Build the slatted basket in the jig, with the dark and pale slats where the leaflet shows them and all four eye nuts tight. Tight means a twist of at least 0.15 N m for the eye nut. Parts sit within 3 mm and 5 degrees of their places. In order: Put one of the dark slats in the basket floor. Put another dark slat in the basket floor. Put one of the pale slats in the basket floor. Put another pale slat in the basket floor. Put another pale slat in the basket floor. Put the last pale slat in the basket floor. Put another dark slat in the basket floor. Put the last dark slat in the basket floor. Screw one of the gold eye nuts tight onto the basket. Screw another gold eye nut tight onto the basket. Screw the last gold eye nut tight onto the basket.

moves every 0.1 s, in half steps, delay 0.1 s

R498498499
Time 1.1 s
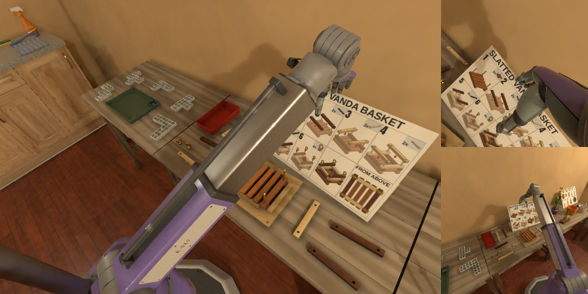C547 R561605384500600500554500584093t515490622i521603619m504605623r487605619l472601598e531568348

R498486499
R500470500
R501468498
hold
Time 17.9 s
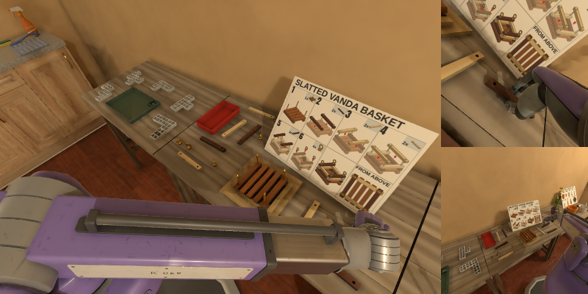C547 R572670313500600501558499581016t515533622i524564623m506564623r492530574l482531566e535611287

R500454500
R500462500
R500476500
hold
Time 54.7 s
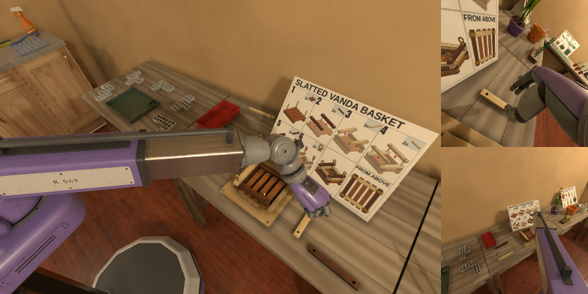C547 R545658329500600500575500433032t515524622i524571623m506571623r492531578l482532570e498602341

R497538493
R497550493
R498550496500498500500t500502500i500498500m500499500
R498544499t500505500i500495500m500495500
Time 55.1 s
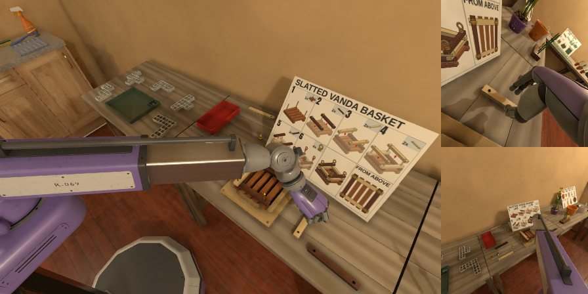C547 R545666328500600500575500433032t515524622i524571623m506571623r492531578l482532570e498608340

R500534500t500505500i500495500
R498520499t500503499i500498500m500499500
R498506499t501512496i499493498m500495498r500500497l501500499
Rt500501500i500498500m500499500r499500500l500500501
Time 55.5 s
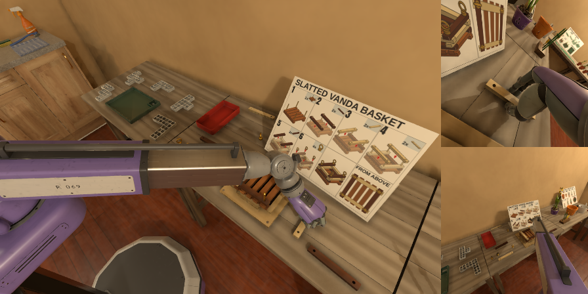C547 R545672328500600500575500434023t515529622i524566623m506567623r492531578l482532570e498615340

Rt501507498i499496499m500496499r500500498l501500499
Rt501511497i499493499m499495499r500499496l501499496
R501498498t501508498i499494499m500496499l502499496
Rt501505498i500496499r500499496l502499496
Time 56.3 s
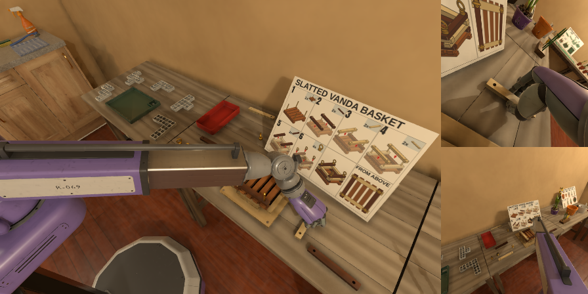C547 R545672328500600500575500434016t515532621i524563623m506563622r492529571l483531562e498615340

Rt500502500r500500497l500500501
Rm500499500r500501499l500500502
Rm500498500r500501500l500500503
Rr500500501
Rl500501503
Rm500499500r500500501
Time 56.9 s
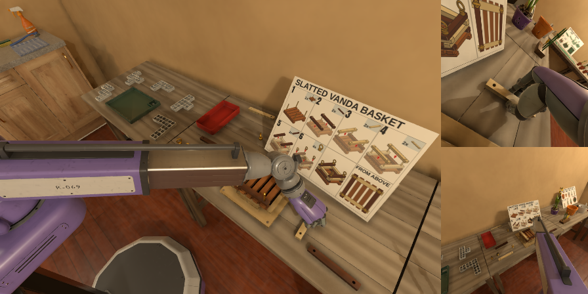C547 R545672328500600500575500434016t515532621i524562623m507563622r492530571l482531564e498615340

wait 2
R498490499l501500501
R498480499
R498468499r499500500
R497458500
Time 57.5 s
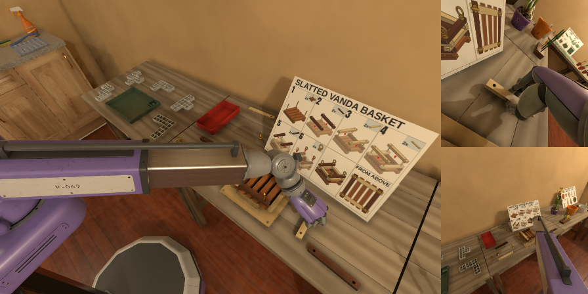C547 R545669328500600500575500434016t515532621i524562623m507563623r492530572l483531565e498611339

R499458502
R502464501
R502478501
hold
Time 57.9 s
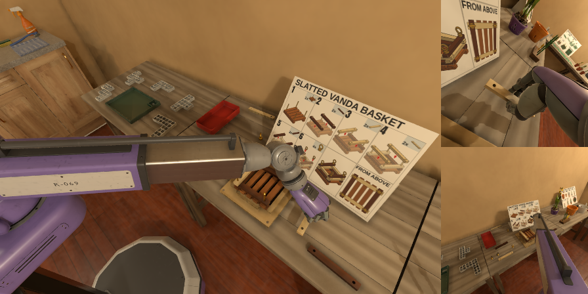C547 R546662328500600500575500434016t515532621i524562623m507563623r491530573l482531565e498605340

hold
hold
R488478513499502502500
R472456529499504502500
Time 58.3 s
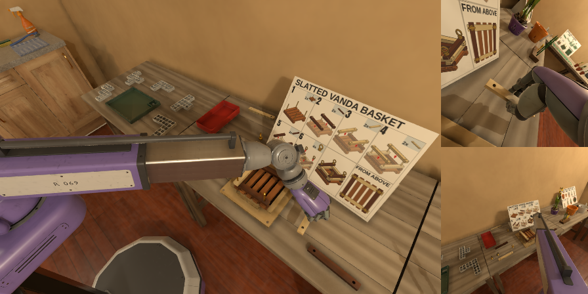C547 R545660329499600500575500434016t515532621i524562623m507563623r491530573l482531565e498604341

R453440545497506500500
R440438555497506500500
R430444566498508503500
R428456569498508503500
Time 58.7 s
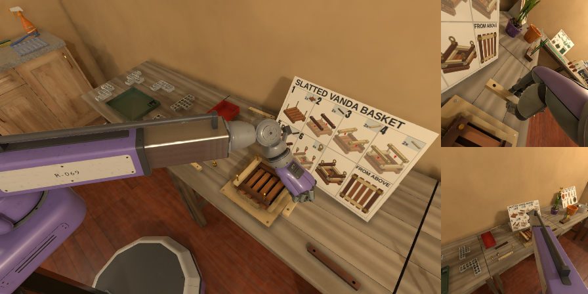C547 R533648340499600498571499430016t515532621i524562623m507563623r491530573l482531565e487594352

R441474561498506503500
R460492545498504503500
R478498526
R489498512
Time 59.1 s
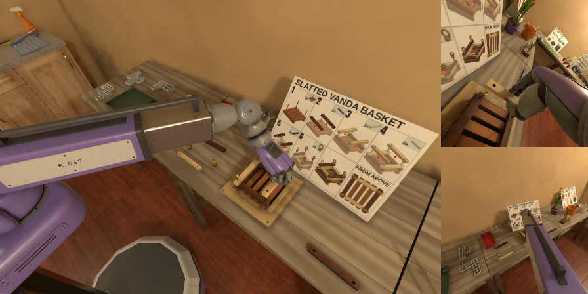C547 R524645350498600496569499428016t515532621i524562623m507563623r491530573l482531565e480591360

hold
hold
hold
R499506502500502500500
R498514503
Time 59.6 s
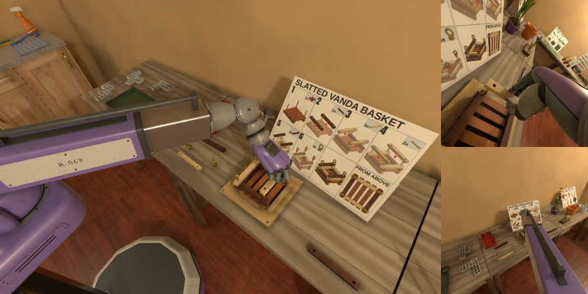C547 R523645351497600496569499428016t515532621i524562623m507563623r491530573l482531565e479591361

R498514503500502500500
R499512502
R500510500
R500510500
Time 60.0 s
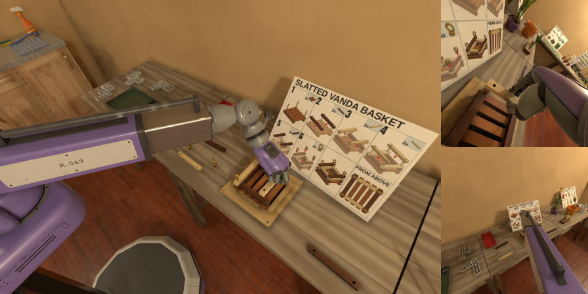C547 R523648351497600496568499427016t515532621i524562623m507563623r491530573l482531565e480593362

hold
hold
hold
R500512500
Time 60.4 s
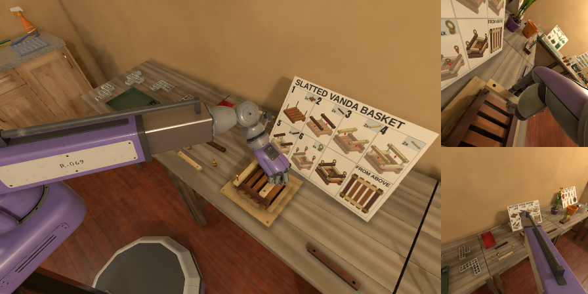C547 R523649351497600496568499427016t515532621i524562623m507563623r491530573l482531565e480594362

R500528500t501502500i500499500
R498536499t500501500m500499500l500500501
R496536499t500499500i500501500m500501500l499500500
R496530499l501500500
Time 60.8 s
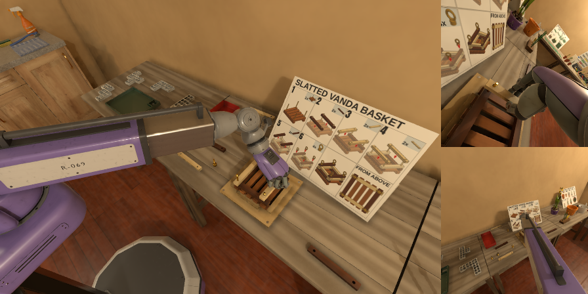C547 R523656351497600496568499427017t515531622i524562623m507564623r491530573l482531565e480600362

R496524499t500499500i500501500m500502500l501500500
Rt500498500i500501500
Rt500497500i500504500m500503500
Rt500494500i500509500m500506500r500500502l500500502
